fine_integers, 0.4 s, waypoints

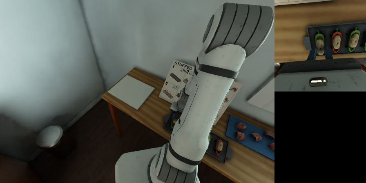R 332 -167 886, 0 0 -100, -69 -72 0, 26. Base. Head -9 48. Camera 1 138 1568, 65 -11 -75, -16 -99 0
33187,-16743,88557,29156,-11661,-44,2620,0,0,0,-1602,8464

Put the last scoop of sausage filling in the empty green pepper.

33231,-16765,86390,29156,-11661,-49,2221,-5,-6,1,-1602,8464
